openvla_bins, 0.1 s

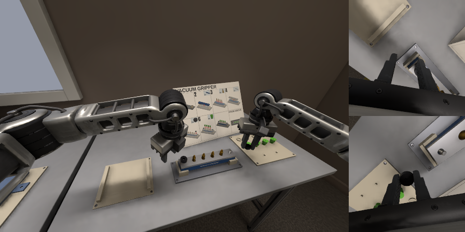R 309 125 488, 1 87 50, -97 -11 20, 25. L -19 133 406, -7 75 66, 66 -46 59, 38. Base. Camera 434, 0 -87 -50

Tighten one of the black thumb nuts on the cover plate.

121 128 126 128 117 121 1 133 128 130 123 118 119 89 128 128 128
